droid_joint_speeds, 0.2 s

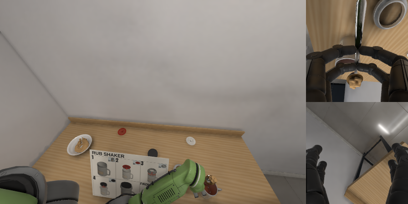R joints 77 63 17 25 145 111 -63, 234 -870 279, 7 -23 -97, -64 74 -22, 126, tips 18 -74 147, 18 74 147, -18 74 147, -18 -74 147. L joints -62 -13 42 89 141 121 36, 279 -205 129, 11 -32 -94, 97 26 3, 2, tips 18 10 130, 18 -9 130, -18 -8 130, -18 7 130. Torso joints 825. Base. Head 6 41. Camera 116 5 820, 75 8 -66, 11 -99 0

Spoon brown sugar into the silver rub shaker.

[0.00, 0.00, 0.00, 0.00, 0.00, 0.00, 0.00, 0.00, 0.000, 0.000, 0.000, 0.000, 0.000, 0.000, 0.000, 0.000, 0.000, 0.000, 0.000, 0.000, -0.04, -0.12, -0.06, 0.09, 0.07, -0.10, 0.00, 1.00, 0.000, 0.000, 0.000, 0.000, 0.000, 0.000, 0.000, 0.000, 0.000, 0.000, 0.000, 0.000, 0.000, 0.000, 0.000, 0.00, 0.00, 0.00]
